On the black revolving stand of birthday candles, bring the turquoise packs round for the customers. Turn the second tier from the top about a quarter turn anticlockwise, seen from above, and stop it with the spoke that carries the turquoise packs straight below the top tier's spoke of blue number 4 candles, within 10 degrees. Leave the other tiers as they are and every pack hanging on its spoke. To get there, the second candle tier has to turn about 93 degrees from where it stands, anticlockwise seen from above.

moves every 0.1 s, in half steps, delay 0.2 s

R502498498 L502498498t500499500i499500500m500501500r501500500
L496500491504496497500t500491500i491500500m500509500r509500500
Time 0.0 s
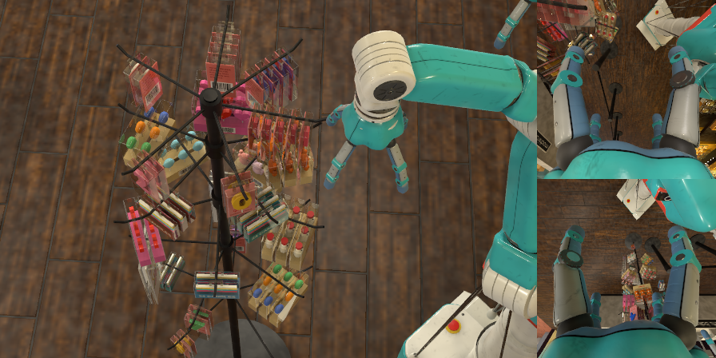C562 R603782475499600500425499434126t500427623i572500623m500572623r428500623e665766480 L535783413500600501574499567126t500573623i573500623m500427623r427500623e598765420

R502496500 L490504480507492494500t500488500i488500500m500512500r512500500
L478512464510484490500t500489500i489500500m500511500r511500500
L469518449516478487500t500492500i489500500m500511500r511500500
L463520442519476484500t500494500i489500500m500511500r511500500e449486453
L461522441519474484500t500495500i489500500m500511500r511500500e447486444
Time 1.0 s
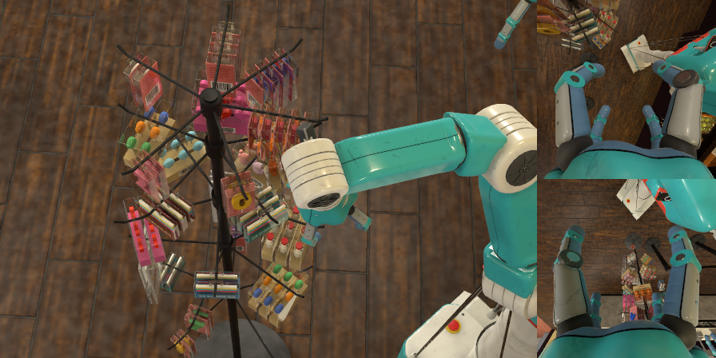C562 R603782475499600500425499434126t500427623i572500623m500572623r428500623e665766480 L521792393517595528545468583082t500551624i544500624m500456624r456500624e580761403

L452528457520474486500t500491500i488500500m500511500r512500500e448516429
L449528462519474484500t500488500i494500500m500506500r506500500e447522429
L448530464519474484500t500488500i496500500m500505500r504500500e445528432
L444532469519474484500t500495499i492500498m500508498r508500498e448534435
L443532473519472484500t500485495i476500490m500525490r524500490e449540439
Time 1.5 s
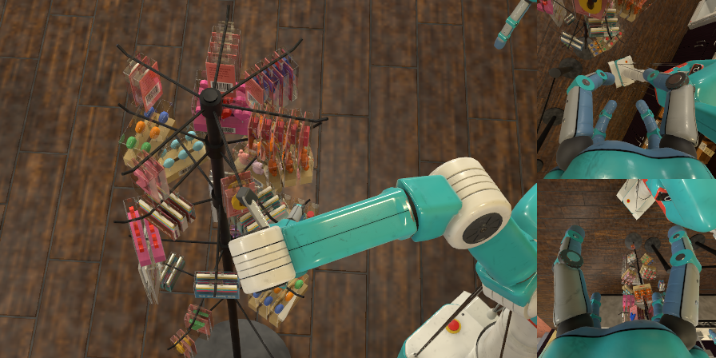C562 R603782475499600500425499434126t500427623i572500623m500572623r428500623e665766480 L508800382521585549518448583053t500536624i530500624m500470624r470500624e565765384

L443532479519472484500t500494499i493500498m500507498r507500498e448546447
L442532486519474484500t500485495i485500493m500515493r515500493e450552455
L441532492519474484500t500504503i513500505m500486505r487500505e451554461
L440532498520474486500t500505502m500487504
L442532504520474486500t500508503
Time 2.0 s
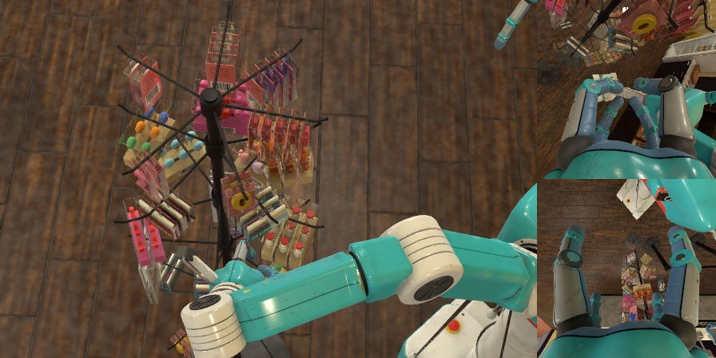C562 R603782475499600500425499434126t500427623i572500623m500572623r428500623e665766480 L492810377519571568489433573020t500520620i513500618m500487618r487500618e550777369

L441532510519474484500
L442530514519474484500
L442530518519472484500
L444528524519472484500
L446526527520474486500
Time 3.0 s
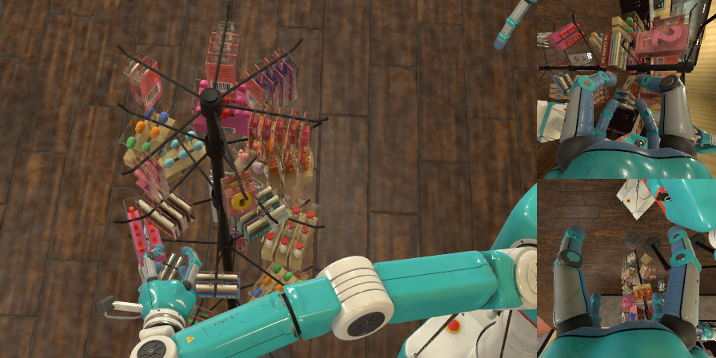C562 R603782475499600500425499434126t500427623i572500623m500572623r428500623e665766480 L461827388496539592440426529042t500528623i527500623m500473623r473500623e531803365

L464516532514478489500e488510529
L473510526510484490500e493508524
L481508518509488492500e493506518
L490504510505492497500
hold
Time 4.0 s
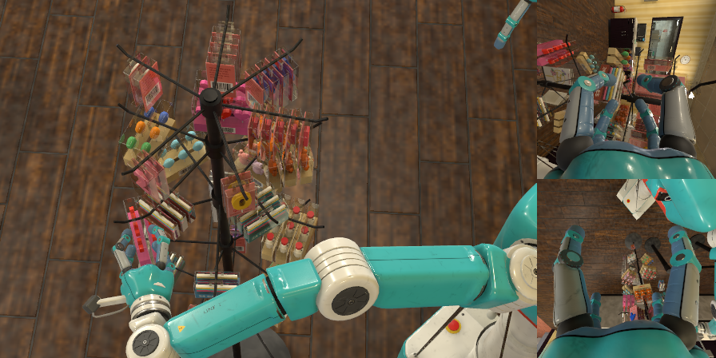C562 R603782475499600500425499434126t500427623i572500623m500572623r428500623e665766480 L449833398480526594427432503042t500528623i527500623m500473623r473500623e527808374

L505506546500498500500t500495500i494500500m500505500r506500500e500486551
L505508546t500499499i498500499m500502499r502500499e500492551
L503506536t500495498i493500497m500507497r507500497e500498541
L501504524t500496500i495500500m500505500r505500500e498502531
L500502512t500490501i491500501m500511501r509500501e500502518
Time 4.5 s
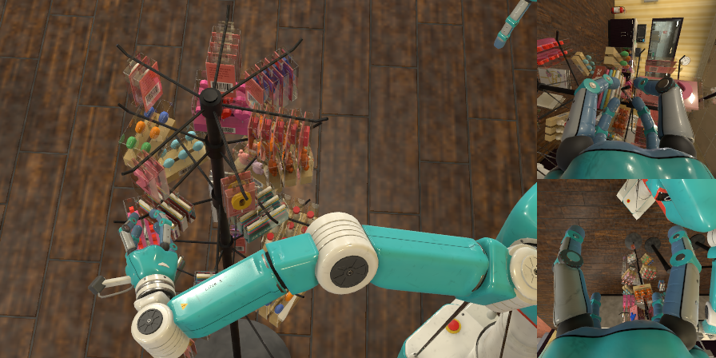C562 R603782475499600500425499434126t500427623i572500623m500572623r428500623e665766480 L450835408479526594427432502032t500522623i521500623m500477623r479500623e527805383

Lt500494501i496500501m500506501r504500501
L502496502t500495498i492500497m500507497r508500497
Lt500496500i497500500m500504500r503500500
L507496494502498500500t500496499i495500498m500505498r505500498
L516496489t500494497i492500496m500510496r508500496
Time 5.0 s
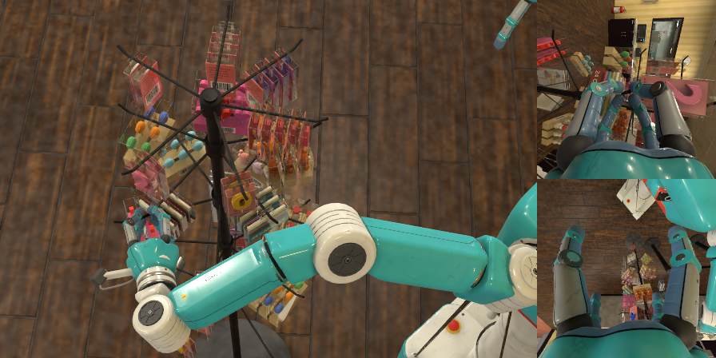C562 R603782475499600500425499434126t500427623i572500623m500572623r428500623e665766480 L450836410479526594427432502014t500514622i512500622m500487622r489500622e527806387

L529496482500498500500m500509495r507500496
L542496475500496500500t500493496i492500496m500510495r506500497
L555496472500494500500i492500496m500511494r504500498
L568494472500494500500
L577494476500494500500t500494497i492500496
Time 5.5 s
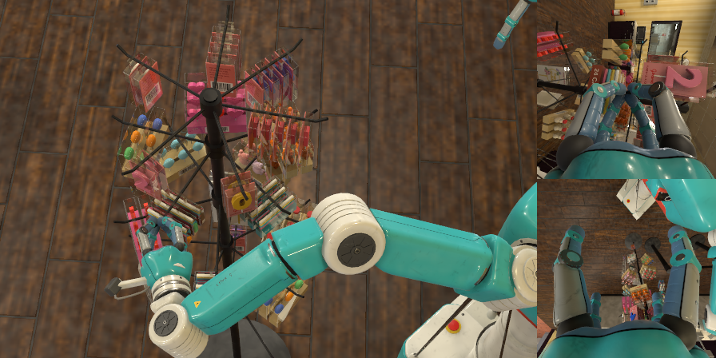C562 R603782475500600500425499434126t500427623i572500623m500572623r428500623e665766480 L456836406476526594427432500009t500511622i509500621m500489622r495500619e529800389

L580494481500492500500t500494497i490500495m500509495r506500497e543442509
L582494491500492500500t500493497i488500494m500511494r507500496e550436494
L583496497500494500500i487500493r508500495e549444500
L583496505500496500500t500494497m500511494e550450504
L581496514500494500500e553450501
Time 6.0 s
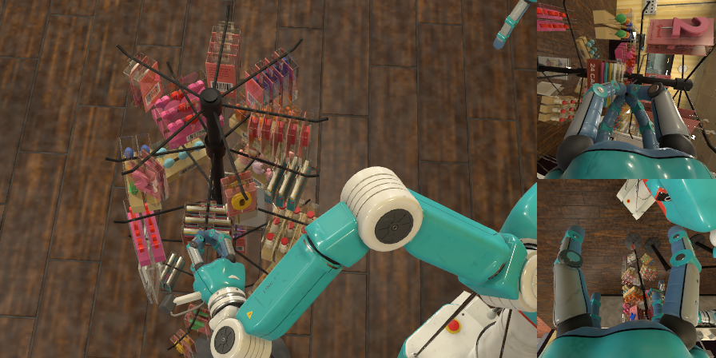C562 R603782475500600500425499434126t500427623i572500623m500572623r428500623e665766480 L477836401468526591427432494003t500509621i509500622m500492621r495500619e540784391

L578496523500494500500t500496497i489500494m500509495r507500496e553456511
L577496529500494500500t500495497i488499493m500510494r509500494
L573496538500494500500i488499493
L569496545500494500500t500497498i491499495m500508495r508500495
L561494547500494500500t500498499i493499497m500506496e545484550
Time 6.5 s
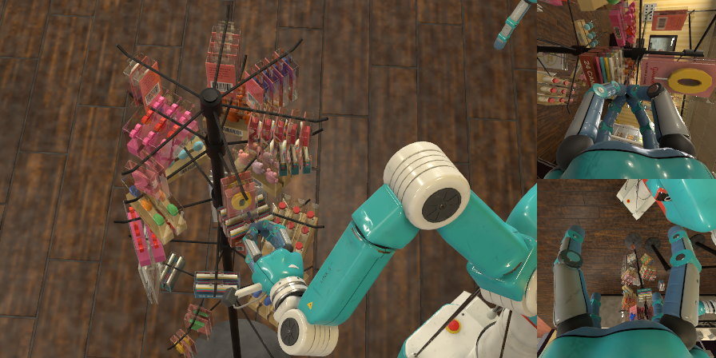C562 R603782475500600500425499434126t500427623i572500623m500572623r428500623e665766480 L498836406462526589428432489002t500508621i509500621m500493621r494500620e554772395

L551494547502496500500t500497498i491499496m500506496r510500494e539490551
L540496543502496500500t500496498i489499495m500508495r512500492
L530496539i488499494m500509495r513499491
L521496530500498500500i488499494m500509494r514499490
L515496523i488499494r515499489
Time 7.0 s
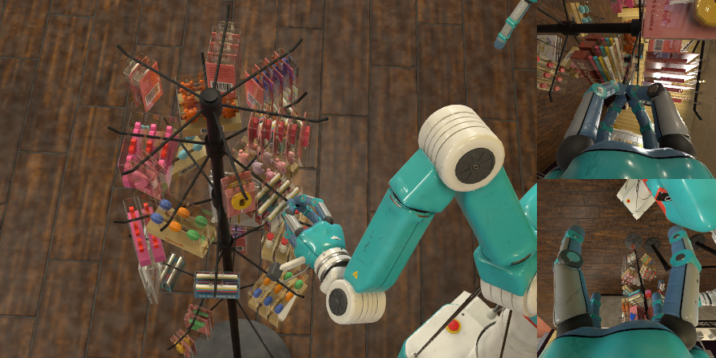C562 R603782475499600500425499434126t500427623i572500623m500572623r428500623e665766480 L512836417457526587429432485002t500508621i510500621m500493620r492500621e566768407

L509494514i489499494
Li489499494r514499490
L498496502t500497498i489499494r515499489
Li489499494r516499488
Li489499495r516499488
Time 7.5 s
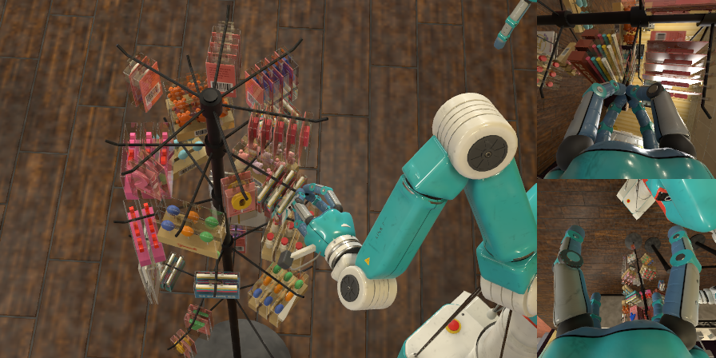C562 R603782475499600500425499434126t500427623i572500623m500572623r428500623e665766480 L515836421456526586429432485001t500508621i510500621m500493620r492500621e571767411

L500494500t500498499i493499497m500506497r511499493
Lt500499500i498500499m500502499r503500499
L504492497t500501500i501500500m500499500r499500500
L505490495t500502500i502500500m500498500r497500500
L508490490t500504500i503500500m500497500r496500500
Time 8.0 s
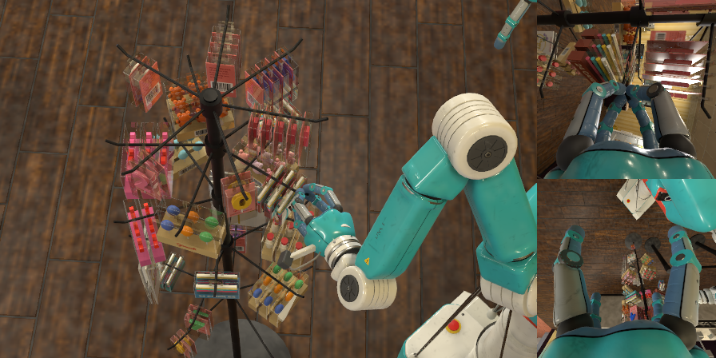C562 R603782475499600500425499434126t500427623i572500623m500572623r428500623e665766480 L515835421456526586429432485003t500508621i511500621m500492621r491500622e571767411

L513488483t500506500i505500500m500495500r493500500
L519484472t500509501i507500501m500491501r491500501
L525476454t500508502i507500501m500491502r492500501
L531470441t500508502i507500501m500491502r493500501
L534468438t500514501i513500501m500486501r487500501e522482461
